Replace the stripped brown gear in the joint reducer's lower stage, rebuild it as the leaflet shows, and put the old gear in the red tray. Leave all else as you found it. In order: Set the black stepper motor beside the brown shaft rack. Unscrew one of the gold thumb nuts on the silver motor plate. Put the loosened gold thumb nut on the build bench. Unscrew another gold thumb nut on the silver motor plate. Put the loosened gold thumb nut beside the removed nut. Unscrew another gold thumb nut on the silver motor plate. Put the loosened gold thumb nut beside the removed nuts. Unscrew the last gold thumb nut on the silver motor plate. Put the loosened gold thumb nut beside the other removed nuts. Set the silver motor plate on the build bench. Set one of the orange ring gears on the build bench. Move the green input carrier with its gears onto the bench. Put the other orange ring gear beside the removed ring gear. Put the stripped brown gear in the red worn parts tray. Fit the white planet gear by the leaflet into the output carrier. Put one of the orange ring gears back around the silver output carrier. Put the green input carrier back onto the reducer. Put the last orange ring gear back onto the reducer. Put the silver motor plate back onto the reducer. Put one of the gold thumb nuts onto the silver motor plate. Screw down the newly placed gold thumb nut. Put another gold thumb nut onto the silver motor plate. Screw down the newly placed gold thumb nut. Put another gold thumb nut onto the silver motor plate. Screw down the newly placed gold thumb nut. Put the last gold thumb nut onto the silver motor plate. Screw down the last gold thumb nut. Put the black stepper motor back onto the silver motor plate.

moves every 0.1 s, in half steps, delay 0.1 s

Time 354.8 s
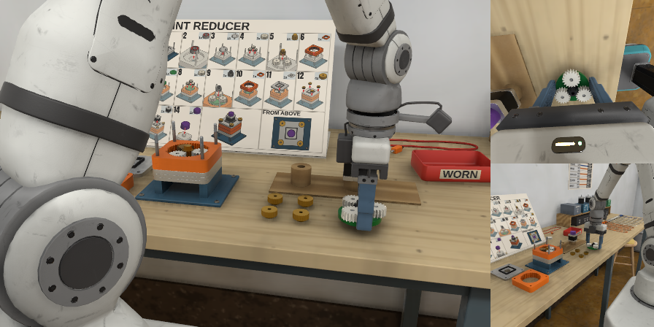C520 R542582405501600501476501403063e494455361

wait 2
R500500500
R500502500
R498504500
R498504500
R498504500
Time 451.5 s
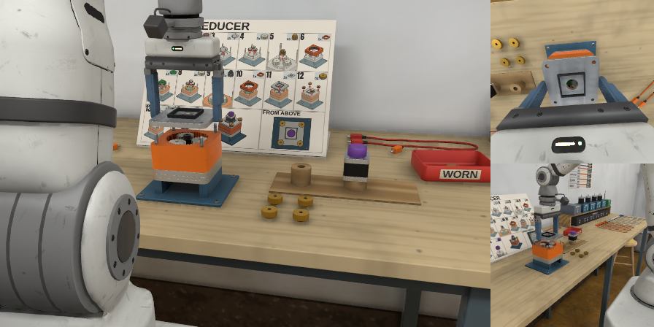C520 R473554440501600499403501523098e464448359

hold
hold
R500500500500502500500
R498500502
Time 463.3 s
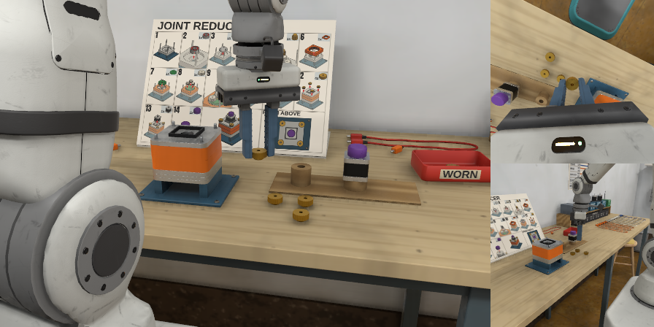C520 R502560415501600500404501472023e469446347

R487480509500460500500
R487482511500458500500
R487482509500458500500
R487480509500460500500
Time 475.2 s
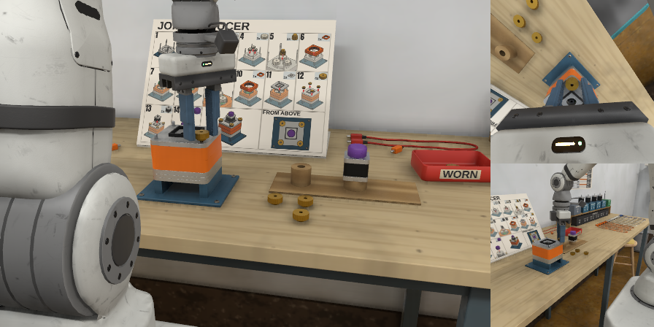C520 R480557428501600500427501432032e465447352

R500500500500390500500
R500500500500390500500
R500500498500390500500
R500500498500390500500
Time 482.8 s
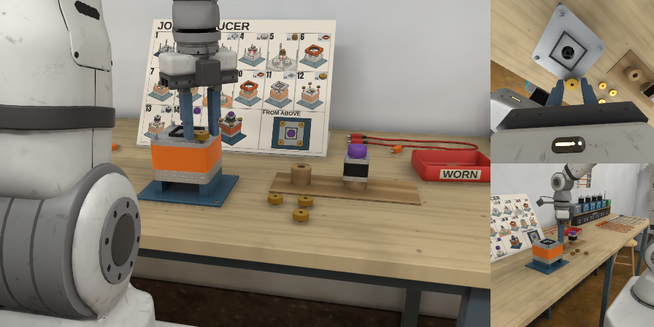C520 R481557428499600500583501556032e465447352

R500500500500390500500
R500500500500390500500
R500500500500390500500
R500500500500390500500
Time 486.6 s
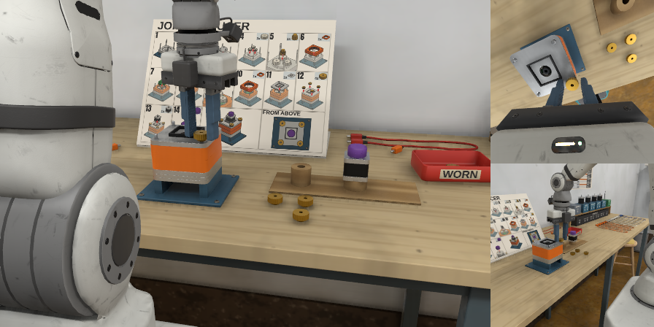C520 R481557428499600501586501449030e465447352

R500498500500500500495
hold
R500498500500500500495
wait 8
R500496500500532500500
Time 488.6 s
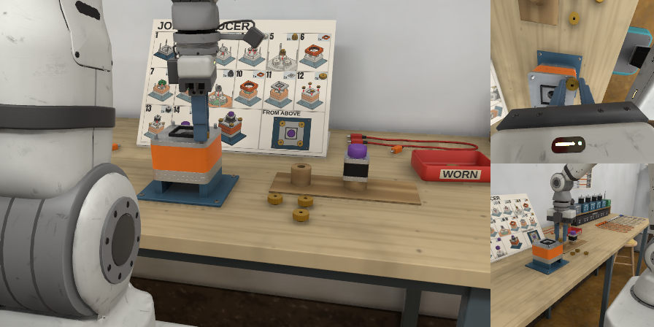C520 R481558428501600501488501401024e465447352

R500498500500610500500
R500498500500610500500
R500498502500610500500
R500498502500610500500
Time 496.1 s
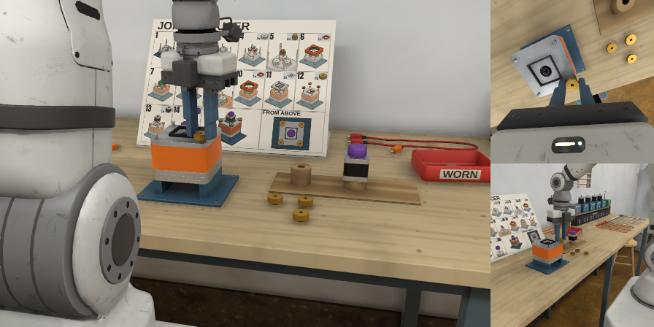C520 R481557428499600501586501449024e465447352

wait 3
R500500500500532500500
R500500500500566500500
R500500500500592500500
R498500500500602500500
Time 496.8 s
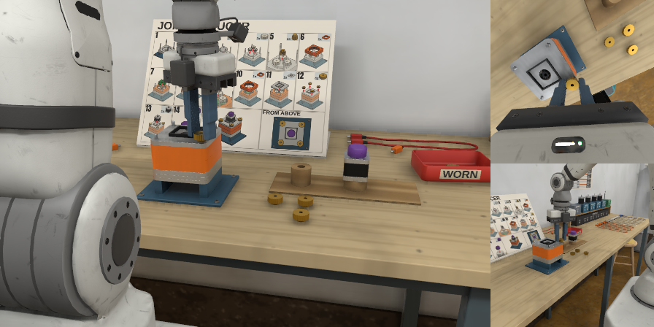C520 R481557428499600501573501432024e465447352

R498500500500608500500
R498500500500610500500
R498500500500610500500
R498500500500610500500
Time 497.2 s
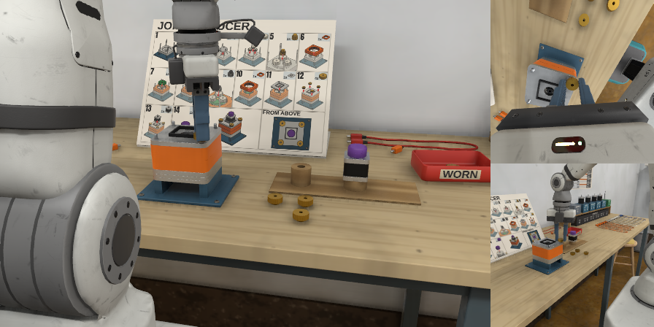C520 R481557428500600501507501400024e465447352

R498500500500610500500
R498500500500610500500
R498500502500610500500
R498500502500610500500
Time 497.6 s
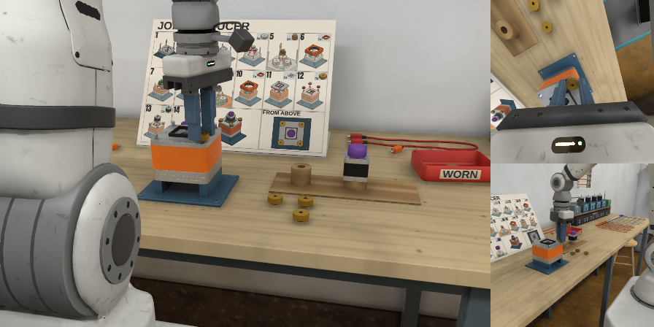C520 R480557428501600500435501424024e465447352

R500500502500610500500
R500502502502610500500
R500502502502612500500
R500502502500612500500
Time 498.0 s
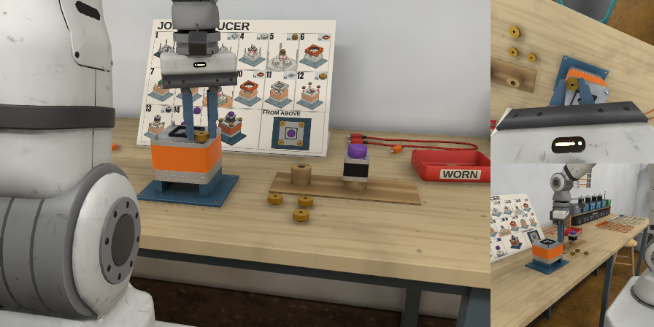C520 R480557428501600499400501491024e465447352

R500502502500610500500
R500500502500610500500
R500500502502610500500
R500500502502610500500
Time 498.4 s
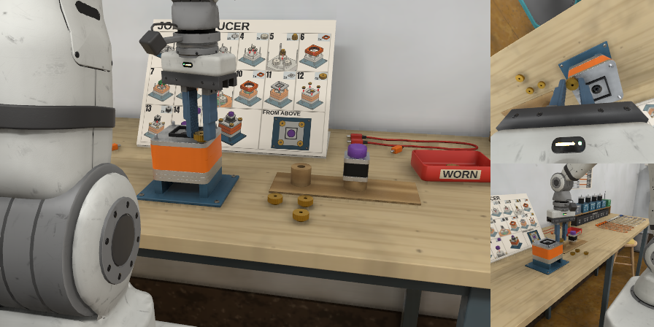C520 R480558428501600499423502564023e465447352

R500500502502610500500
R500500502500610500500
R500500500500610500500
R500502500500610500500
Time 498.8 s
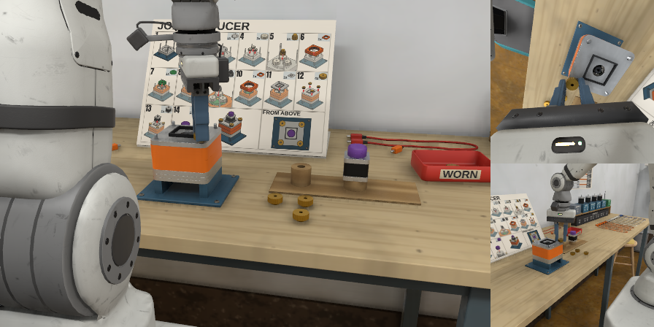C520 R481558429500600498490501599023e465447352

R500502500500610500500
R500502500500610500500
R500502500500610500500
R500502500500608500500
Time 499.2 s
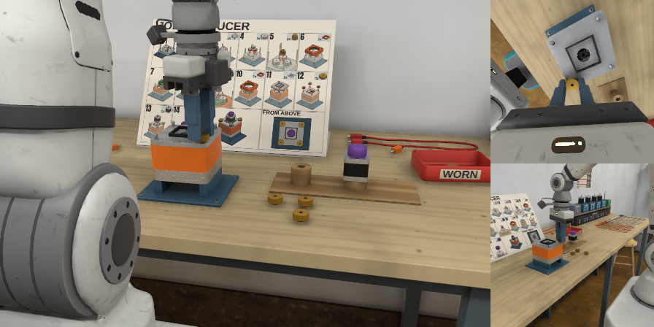C520 R481558428499600499563501578023e465447352

R500502500500600500500
R500502500500584500500
R500502500500552500500
hold
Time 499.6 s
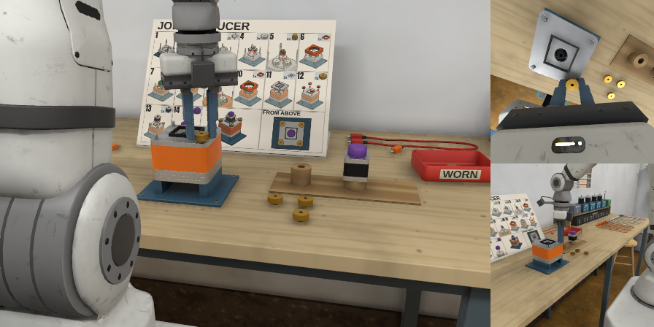C520 R481558428498600500598502520023e465447352

hold
hold
R500502500500500500515
R500502500500500500509
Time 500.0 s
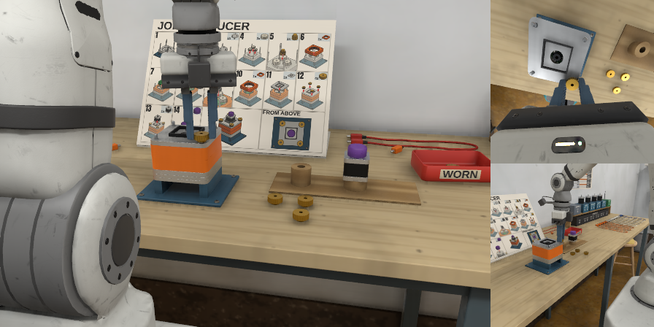C520 R481558428498600500599502511023e465447352

hold
hold
R500498500500482500500
R500498500500450500500
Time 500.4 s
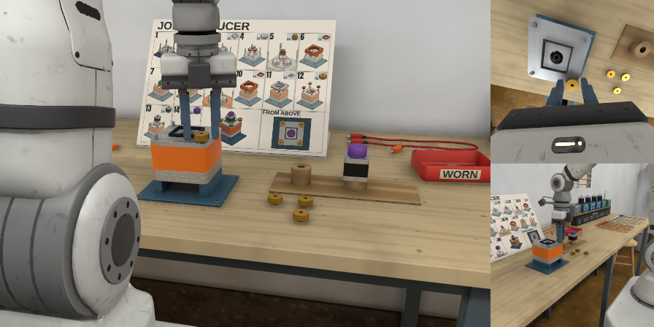C520 R481558428498600500599502511032e465447352

R500500500500420500500
R500500500500402500500
R500500500500394500500
R500500500502392500500
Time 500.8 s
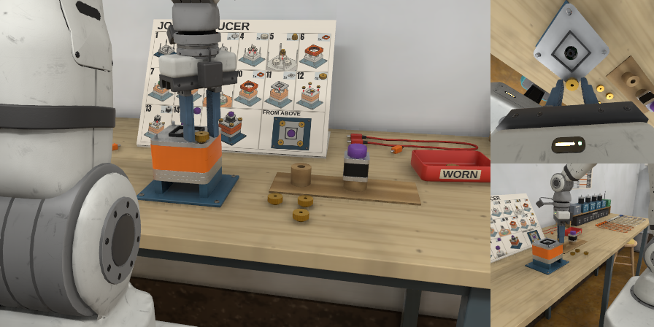C520 R481558428499600499577501563032e465447352

R500500500500390500500
R500498500500390500500
R500498500500390500500
R500498498500390500500
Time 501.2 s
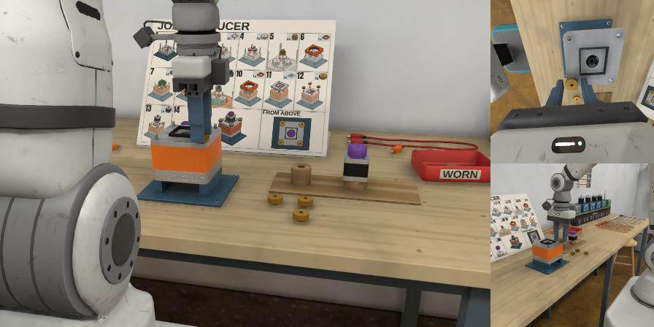C520 R481558429500600499511501599032e465447352

R500500498500390500500
R500500500500390500500
R500500500500390500500
R500500500500390500500
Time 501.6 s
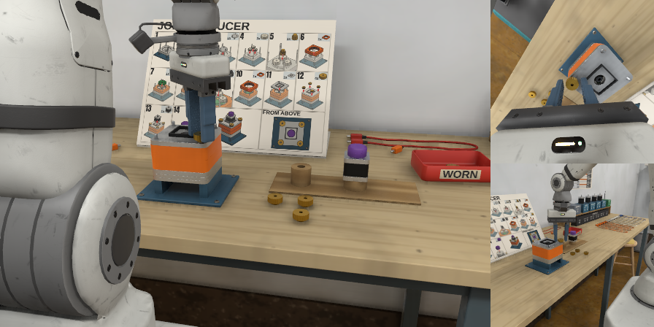C520 R480558429500600499438501578032e465447352

R500500500500390500500
R500500500500390500500
R500498500500390500500
R500500500500390500500
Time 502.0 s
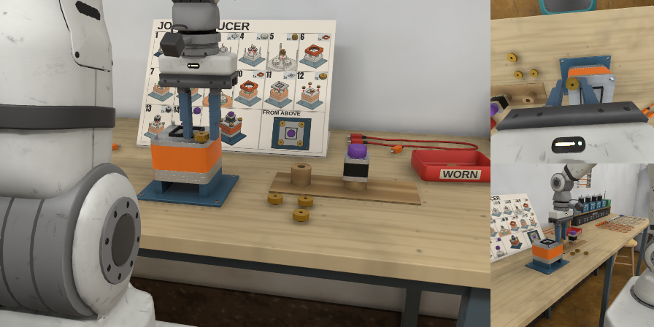C520 R480558428501600500401501512032e465447352

R500500500500390500500
R500500500500390500500
R500498500500390500500
R500500500500390500500
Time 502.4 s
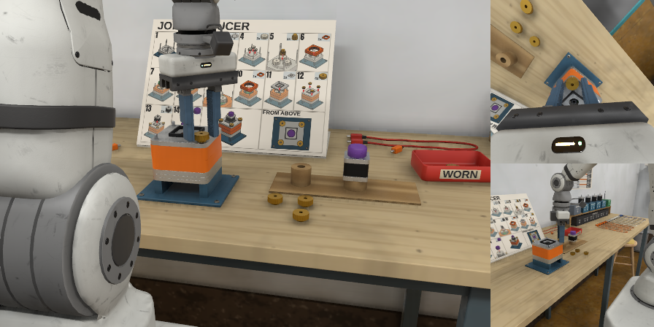C520 R480558428501600500421501439032e465447352

R500500500500390498500
R500500500500390498500
R500498500500390500500
R502498500500390500500
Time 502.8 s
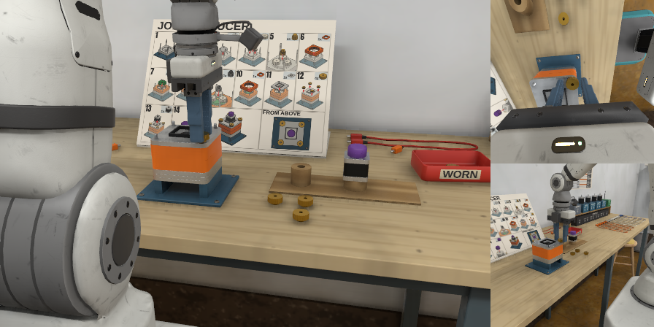C520 R480558428501600501486501401032e465447352

R502500500500390500500
R500500500500390500500
R500500500500396500500
R500500500500406500500
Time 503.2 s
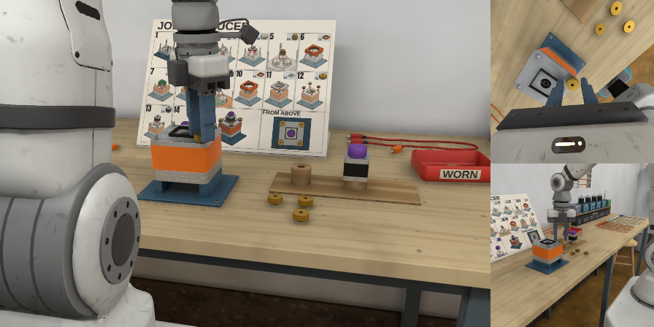C520 R481558428500600501560501420032e465447352

R500500500500432500500
R500498500500466500500
hold
hold
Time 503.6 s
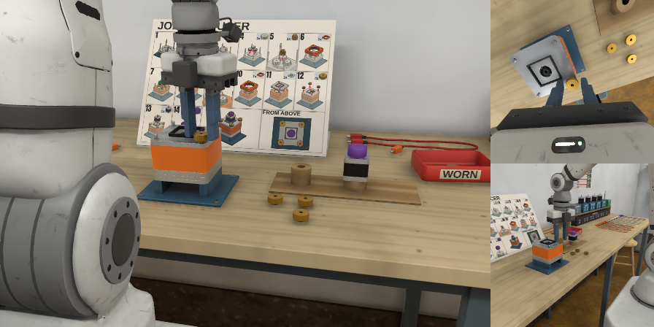C520 R481557428500600501586501449032e465447352

R500500500
R500500500500500500495
hold
R500500500500500500495
R500500500500500500495
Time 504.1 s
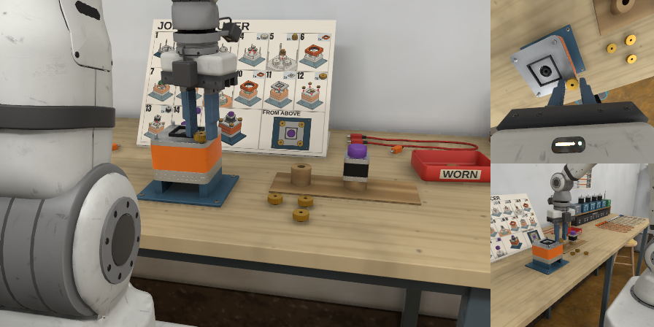C520 R481557428500600501586501449027e465447352

hold
R500498500500500500495
hold
R500498500500500500495
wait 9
R500496500500534500500
R500496500500568500500
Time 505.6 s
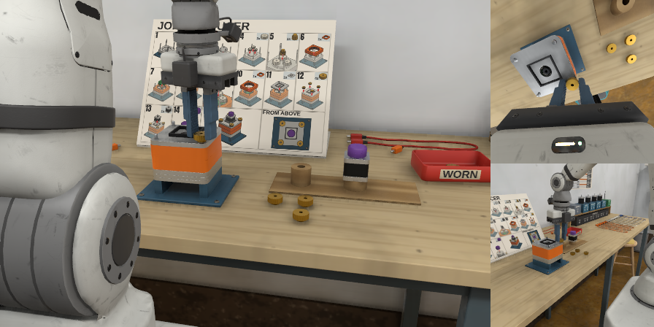C520 R481557428499600501586501449024e465447352

R500496500500594500500
R500496500500604500500
R500496500500612500500
R500498500500614500500
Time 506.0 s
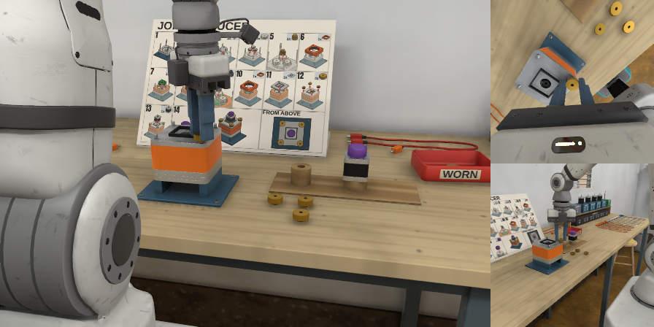C520 R481557428500600501543501410024e465447352

R498498500500612500500
R498498500500612500500
R498498502500612500500
R500496502500612500500
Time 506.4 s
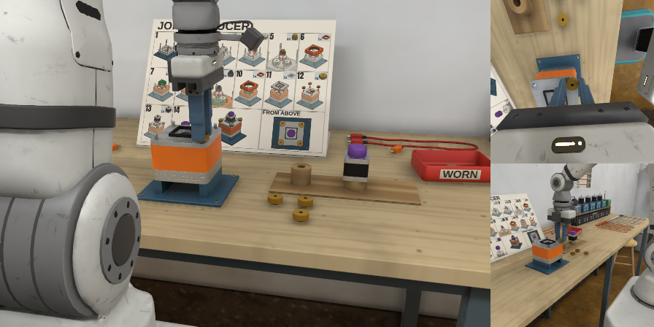C520 R481558428501600501466501406024e465447352

R500496502500612500500
R500498502502614500500
R500498502502614500500
R500498502500612500500
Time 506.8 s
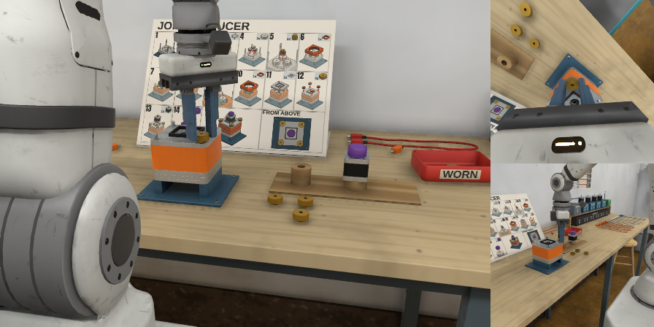C520 R480558428501600500409501458024e465447352

R502498502500612500500
R502498502500612500500
R502498502502614498500
R502498502500614498500
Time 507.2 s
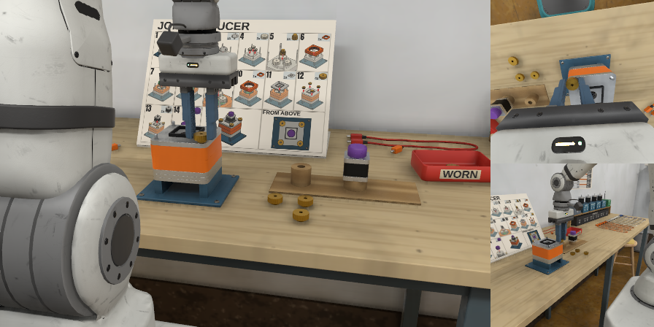C520 R480558428501600499407501536024e465447352

R502498502500612500500
R502498502500612500500
R502498502502612498504
R502498502502612498500
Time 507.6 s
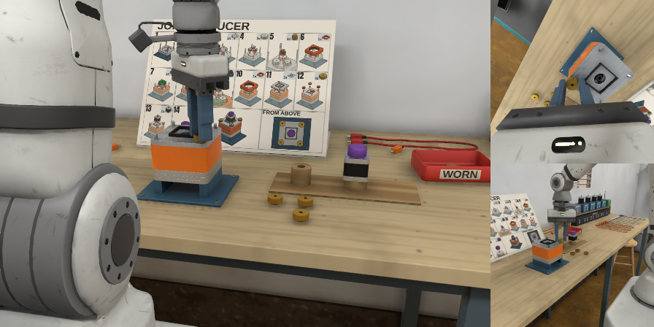C520 R480558428500600498460502592024e465447352

R502498500500612500500
R502498500500614500500
R502498500500614500500
R502498498500612498500
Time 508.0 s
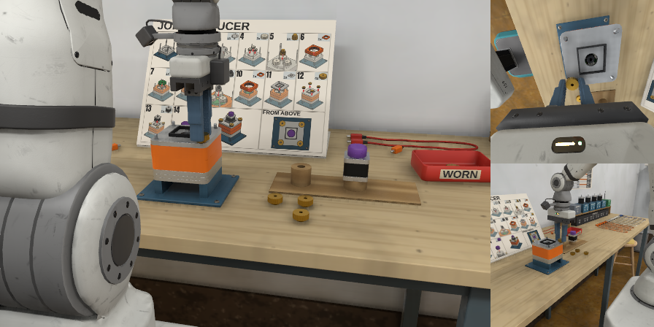C520 R481558429499600499538502593023e465447352

R502498498500612498500
R502498498500612500500
R502498498500602500500
R502498498500586500500
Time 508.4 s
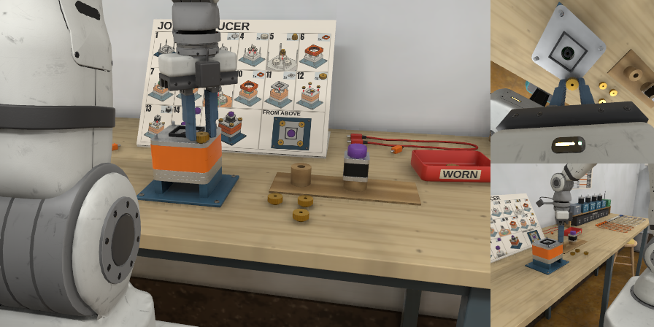C520 R481558428498600500592501538023e465447352

R502498498500552500500
hold
hold
R500498498500500500500
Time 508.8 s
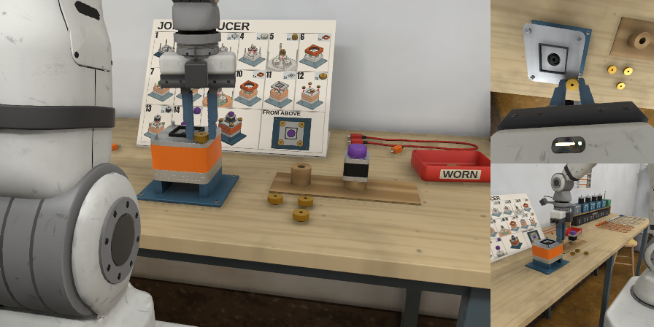C520 R481558428498600501600502498023e465447352

hold
hold
R500498498500500500514
R500498498500500500509
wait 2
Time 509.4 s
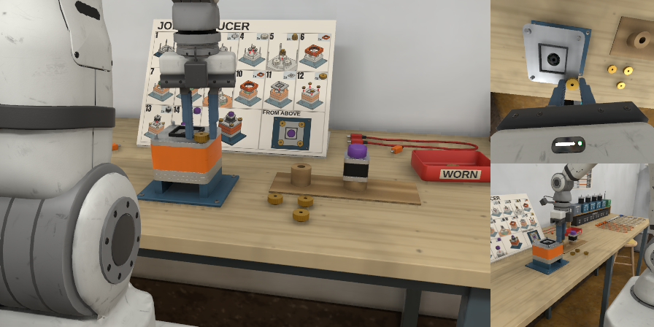C520 R481558428499600501600501498031e465447352

R500500500500494500500
R502500500500466500500
R502500500500434500500
R500500500500408500500
